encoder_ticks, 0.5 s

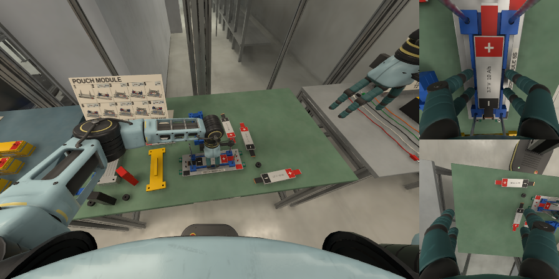R joints 90 73 -65 90 -90 115 92, 449 -440 340, 0 0 -100, -25 97 0, 112, tips 19 -66 131, 19 66 131, -19 66 131, -19 -66 131. L joints 72 14 -96 87 -108 79 -97, 428 -9 42, 0 0 -100, -99 -13 0, 52, tips 19 34 131, 19 -34 131, -19 -34 131, -19 34 131. Torso joints 781. Base. Head 0 54. Camera 127 -2 621, 58 0 -81, 0 -100 0
3077,2879,1308,3071,1023,3359,3099,112,19,-66,131,19,66,131,-19,66,131,-19,-66,131,2863,2202,953,3036,825,2946,949,52,19,34,131,19,-34,131,-19,-34,131,-19,34,131,781,0,0,2048,2049,2667

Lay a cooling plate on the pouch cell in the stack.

3077,2879,1308,3071,1023,3359,3100,112,19,-66,131,19,66,131,-19,66,131,-19,-66,131,2883,2216,966,3066,840,2969,958,57,19,37,131,19,-37,131,-19,-37,131,-19,37,131,781,0,0,2048,2050,2667
